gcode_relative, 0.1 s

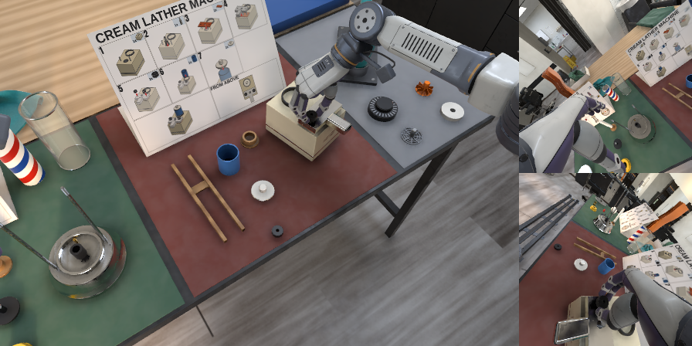R 651 -329 136, 0 0 -100, 26 96 0, 17, tips 15 31 124, 24 63 125, 6 63 125, -10 41 57, -22 41 52. L 564 234 408, 0 0 -100, -100 0 0, 96, tips 15 12 123, 21 -106 124, 4 -106 125, -13 -107 122, -28 -104 102. Camera 227 82 794, 45 -29 -84, -54 -84 0

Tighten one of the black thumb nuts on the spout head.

T1 G91 G1 X-0.9 Y0.8 Z0.0 A-0.2 B0.1 C-4.0 S2.3
